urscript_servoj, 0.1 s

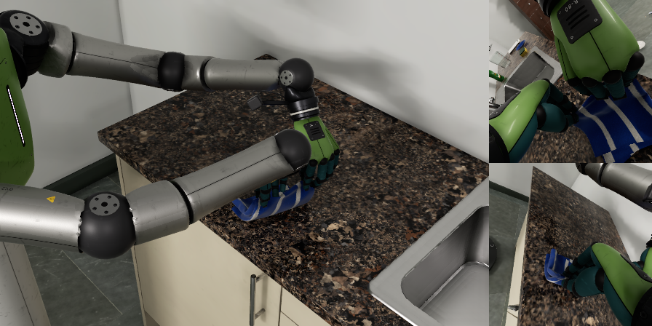R joints 83 -4 -86 46 117 -74 -71, 567 147 996, 0 1 -100, -42 91 1, 0, tips 15 35 126, 21 50 125, 4 49 126, -13 47 122, -28 49 109. L joints 58 36 -42 76 76 -75 -29, 652 212 994, 0 -1 -100, -59 81 -1, 0, tips 15 -39 125, 21 -52 126, 4 -48 125, -12 -47 122, -28 -49 110. Camera 697 -710 1779, -15 76 -63, 98 20 1
servoj([1.4537, -0.0639, -1.5009, 0.8081, 2.0406, -1.2851, -1.2324]) # right
rq_move(255) # right
set_thumb([0.015, 0.035, 0.126]) # right
set_index([0.021, 0.050, 0.125]) # right
set_middle([0.004, 0.049, 0.126]) # right
set_ring([-0.013, 0.047, 0.122]) # right
set_little([-0.028, 0.049, 0.109]) # right
servoj([1.0105, 0.6284, -0.7338, 1.3295, 1.3179, -1.3084, -0.5117]) # left
rq_move(255) # left
set_thumb([0.015, -0.039, 0.125]) # left
set_index([0.021, -0.052, 0.126]) # left
set_middle([0.004, -0.048, 0.125]) # left
set_ring([-0.012, -0.047, 0.122]) # left
set_little([-0.028, -0.049, 0.110]) # left

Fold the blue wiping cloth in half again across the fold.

servoj([1.4092, -0.0585, -1.4956, 0.7472, 2.0232, -1.2931, -1.3090]) # right
set_thumb([0.017, 0.055, 0.119]) # right
set_index([0.020, 0.038, 0.121]) # right
set_middle([0.005, 0.043, 0.123]) # right
set_little([-0.027, 0.048, 0.109]) # right
servoj([0.9962, 0.5695, -0.7547, 1.2615, 1.2818, -1.2545, -0.5375]) # left
set_thumb([0.017, -0.057, 0.119]) # left
set_index([0.020, -0.039, 0.121]) # left
set_middle([0.005, -0.045, 0.123]) # left
set_ring([-0.012, -0.048, 0.122]) # left
set_little([-0.028, -0.050, 0.110]) # left
